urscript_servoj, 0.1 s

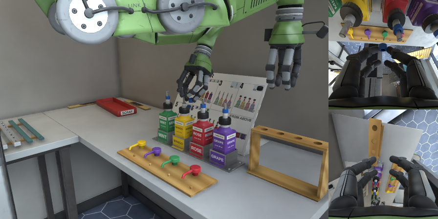R joints 12 10 72 30 122 145 -88, 570 -304 1100, 0 0 -100, -95 -30 0, 29, tips 18 -22 147, 18 22 147, -18 23 147, -18 -22 147. L joints -17 32 41 19 128 160 -127, 499 -4 1025, -50 -14 -85, 22 -97 3, 15, tips 18 14 147, 18 -17 147, -18 -12 146, -18 10 146. Torso joints 842. Base. Camera -41 -700 1220, 51 82 -27, 84 -54 -3
servoj([0.2142, 0.1709, 1.2600, 0.5175, 2.1327, 2.5310, -1.5301]) # right
rq_move(197) # right
set_thumb([0.018, -0.022, 0.147]) # right
set_index([0.018, 0.022, 0.147]) # right
set_middle([-0.018, 0.023, 0.147]) # right
set_ring([-0.018, -0.022, 0.147]) # right
servoj([-0.2950, 0.5525, 0.7196, 0.3230, 2.2298, 2.7939, -2.2108]) # left
rq_move(225) # left
set_thumb([0.018, 0.014, 0.147]) # left
set_index([0.018, -0.017, 0.147]) # left
set_middle([-0.018, -0.012, 0.146]) # left
set_ring([-0.018, 0.010, 0.146]) # left
set_torso([0.842])
set_base([0.000, 0.000, 0.0000])

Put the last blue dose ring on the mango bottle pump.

servoj([0.2145, 0.1708, 1.2614, 0.5168, 2.1323, 2.5316, -1.5309]) # right
set_middle([-0.018, 0.022, 0.147]) # right
set_ring([-0.018, -0.022, 0.146]) # right
servoj([-0.1601, 0.5779, 0.7363, 0.2849, 2.2665, 2.8869, -2.1311]) # left
rq_move(255) # left
set_thumb([0.018, 0.011, 0.147]) # left
set_index([0.018, -0.012, 0.146]) # left
set_base([0.000, 0.000, 0.0002])
